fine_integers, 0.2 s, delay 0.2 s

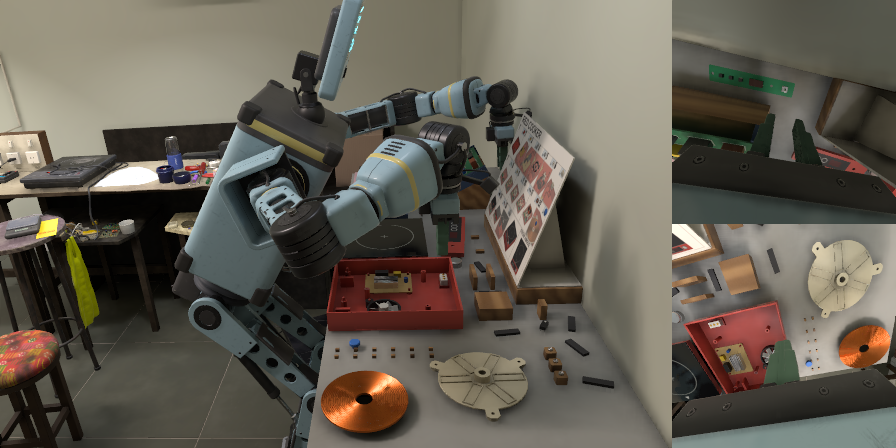R 413 -379 196, -1 0 -100, 0 -100 0, 0. L 650 257 152, 4 0 -100, -1 -100 0, 26. Base. Camera 317 -1349 673, -10 91 -39, 99 8 -7
41263,-37906,19605,-31398,-71,124,0,64969,25728,15231,31401,-200,635,2595,0,0,0

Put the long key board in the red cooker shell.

41285,-37841,19585,-31424,-53,117,0,65936,25322,9269,31387,-200,796,2595,0,-1,0
